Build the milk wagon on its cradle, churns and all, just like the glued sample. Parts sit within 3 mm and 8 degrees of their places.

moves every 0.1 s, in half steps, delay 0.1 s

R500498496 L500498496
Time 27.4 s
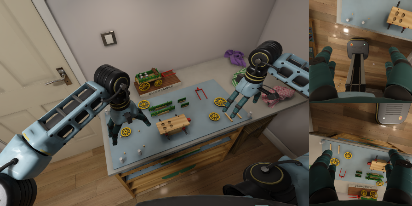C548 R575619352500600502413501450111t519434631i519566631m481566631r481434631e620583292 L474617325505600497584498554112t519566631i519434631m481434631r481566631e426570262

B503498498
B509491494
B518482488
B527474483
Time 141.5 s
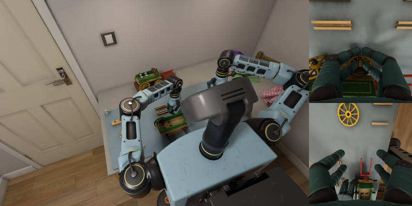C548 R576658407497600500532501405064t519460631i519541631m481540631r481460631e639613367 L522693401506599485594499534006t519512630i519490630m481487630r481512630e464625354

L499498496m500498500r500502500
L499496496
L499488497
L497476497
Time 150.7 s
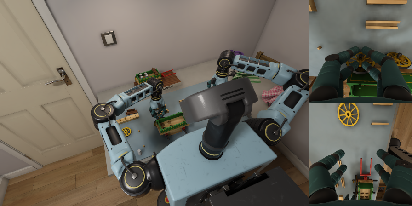C548 R576658407497600500532501405064t519460631i519541631m481540631r481460631e639613367 L496687393505599485594500534003t519510631i519490631m481489631r481510631e439620344

hold
hold
L498508499
L498516499
L498518499
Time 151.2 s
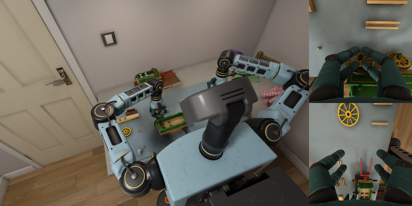C548 R576658407497600500532501405064t519460631i519541631m481540631r481460631e639613367 L496688393505599485594500534003t519510631i519490631m481489631r481510631e439621344

L499516497503500499500
hold
hold
Lr500493498
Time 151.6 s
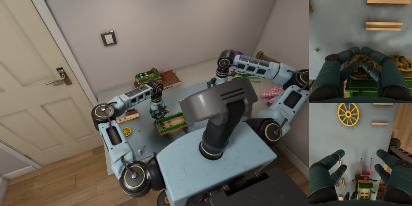C548 R576658407497600500532501405064t519460631i519541631m481540631r481460631e639613367 L496691393506599486594499534003t519510631i519490631m481489631r481510631e439621344

Lm500508496r500492497
hold
hold
Lm500508497
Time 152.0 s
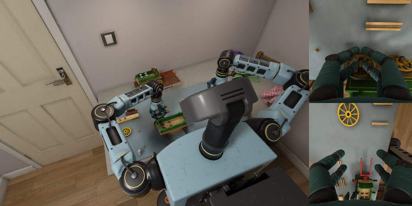C548 R576658407497600500532501405064t519460631i519541631m481540631r481460631e639613367 L496691393506599486594499534003t519510631i519490631m481490631r481511631e439621344

Lt500504500i500497500m500505497r500495497
Lt500506500i500494500m500501498r500499498
Lm500500498r500500498
Lt500503500m500500498r500501498
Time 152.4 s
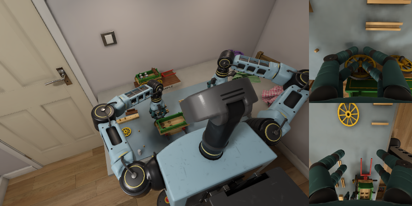C548 R576658407497600500532501405064t519460631i519541631m481540631r481460631e639613367 L496691393506599486594499534011t519514631i519487631m481489630r481511631e439621344

Lm500499499r500501499
Lm500498500r500502500
Lm500497501r500502500
L499498497m500497502r500503501
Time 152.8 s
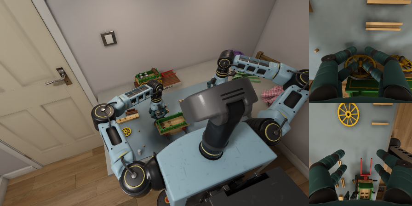C548 R576658407497600500532501405064t519460631i519541631m481540631r481460631e639613367 L496691393506599486594499534015t519516631i519484631m481487629r481513630e439621344

L499496497m500497502
L499486497r500502501
L499474497r500501501
L499466497
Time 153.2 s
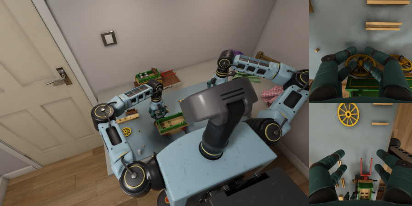C548 R576658407497600500532501405064t519460631i519541631m481540631r481460631e639613367 L496689393506599486594499534015t519516631i519484631m481484631r481516631e439621344

L499462497
L499470497
hold
hold
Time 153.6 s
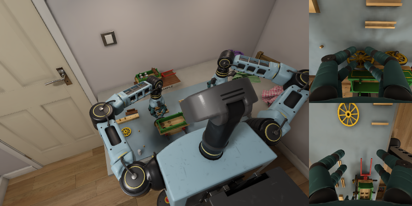C548 R576658407497600500532501405064t519460631i519541631m481540631r481460631e639613367 L496684393506599486594499534015t519516631i519484631m481484631r481516631e439618343

hold
L498480495500496500500t500503500i500497500m500497500r500503500
L494462487502488501500t500507500i500493500m500493500r500507500
L484450467508466503500
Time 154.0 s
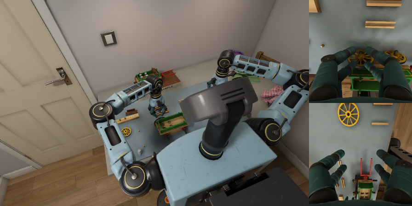C548 R576658407497600500532501405064t519460631i519541631m481540631r481460631e639613367 L495682393506599486593499536019t519518631i519483631m481483631r481517631e439618343

L472450446513444506500e451458451
Re498492499 L463460428516422510500
L458474418514410513500
L459486416514406515500
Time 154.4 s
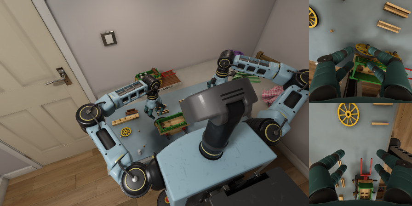C548 R576658407497600500532501405064t519460631i519541631m481540631r481460631e639612367 L490674385504600498571498570029t519523631i519477631m481477631r481523631e429610333

L459494416511404517500
L460496419508404520500
L460498419505402521500
L460498419503402522500
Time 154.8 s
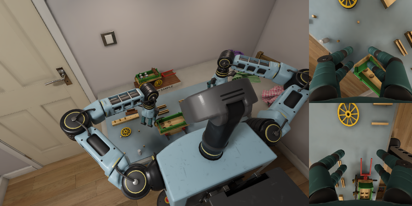C548 R576658407497600500532501405064t519460631i519541631m481540631r481460631e639612367 L481673373493600504521497598029t519523631i519477631m481477631r481523631e423606324

L459500416499402523500e492478474
L458502418494402523500
L458504418492402523500
L458508420488404521500
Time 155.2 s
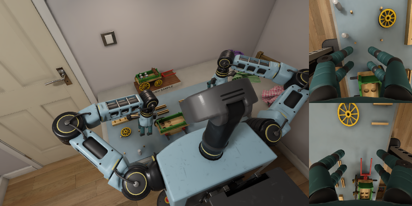C548 R576658407497600500532501405064t519460631i519541631m481540631r481460631e639612367 L473674362481598497470497595029t519523631i519477631m481477631r481523631e421603320

L457514422487404521500
L457528428483408518500
L463540436484414516500e481520476
L472554452486434510500e482524483
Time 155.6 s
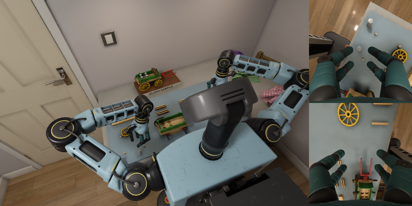C548 R576658407497600500532501405064t519460631i519541631m481540631r481460631e639612367 L462678346478594475420497560029t519523631i519477631m481477631r481523631e417606314

L481562468491458508500e491524497
L491558482494478504500
L497548490
L499528496500498500500
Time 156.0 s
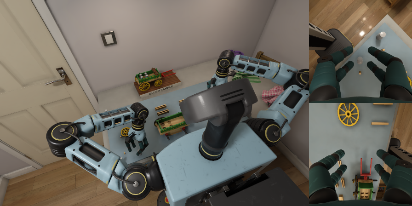C548 R575658407497600500532501405064t519460631i519541631m481540631r481460631e639612367 L458688342481592466410497543029t519523631i519477631m481477631r481523631e416609314

hold
hold
L501500498
hold
hold
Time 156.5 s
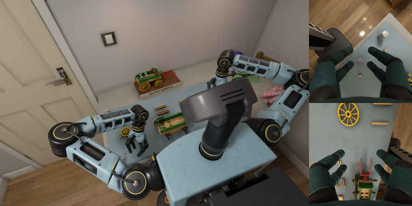C548 R576658407497600500532501405064t519460631i519541631m481540631r481460631e639612367 L459690342481592467410497544029t519523631i519477631m481477631r481523631e416610315

hold
hold
L501500498
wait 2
L501510498
L501518498
L501524498
L501520498
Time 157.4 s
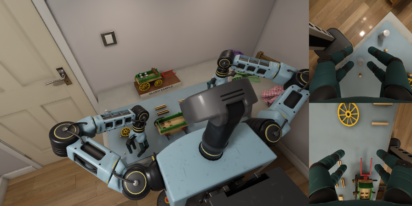C548 R576658407497600500532501405064t519460631i519541631m481540631r481460631e639612367 L459692342481592467410497544029t519523631i519477631m481477631r481523631e416611316

L501514498
hold
hold
hold
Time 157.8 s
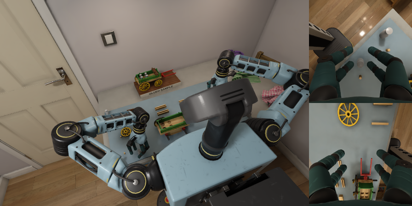C548 R576658407497600500532501405064t519460631i519541631m481540631r481460631e639612367 L459694342481592467410497544029t519523631i519477631m481477631r481523631e416612316

Lt500495500i500506500m500505500r500495500
L499500497
Lt500495500i500506500m500505500r500495500
Lt500495500i500506500m500505500r500495500
Lt500495500m500505500r500495500
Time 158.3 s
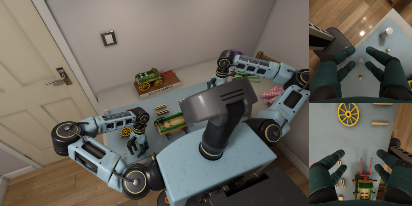C548 R576658407497600500532501405064t519460631i519541631m481540631r481460631e639612367 L459694342481592467410497544018t519517631i519483631m481482631r481518631e416612316

Lt500496498i500506498m500506498r500495498
Lt500488495i500519492m500518492r500482493
Lt500482491i500527485m500528485r500473486
L499492497t500486494i500522488m500526487
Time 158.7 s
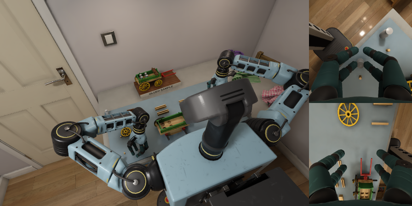C548 R576658407497600500532501405064t519460631i519541631m481540631r481460631e639612367 L459694342481592467410497544000t519508628i519495628m481487630r481513630e416612316

L499484497t500506503i500491504m500500501r500500501
L499474497
L499470497m500500501
L499476497i500495501
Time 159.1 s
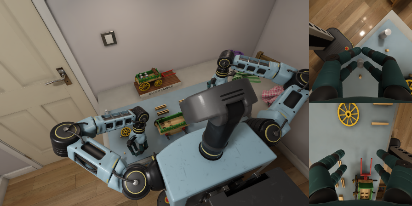C548 R576658407497600500532501405064t519460631i519541631m481540631r481460631e639612367 L459691342481592467410497544005t519512630i519490630m481485631r481515631e416611315

Lm500502500
Lr500497500
L500498500m500503499
Lr500497499
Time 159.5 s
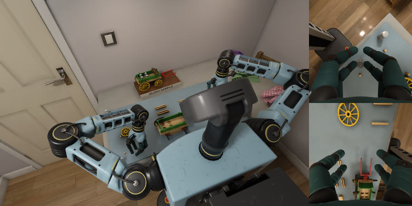C548 R576658407497600500532501405064t519460631i519541631m481540631r481460631e639612367 L459689342481592467410497544010t519513631i519487631m481485632r481515632e416610314

Lm500504499r500497499
Lm500504498
L501498498r500496498
L506488506
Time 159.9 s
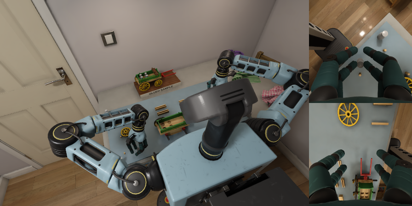C548 R576658407497600500532501405064t519460631i519541631m481540631r481460631e639612367 L459689342481592467410497544010t519513631i519487631m481486632r481514632e416610314

L517474519
L534458541500508500500m500504498
L549450559500520500500m500505498
L553454561500544500500r500496498
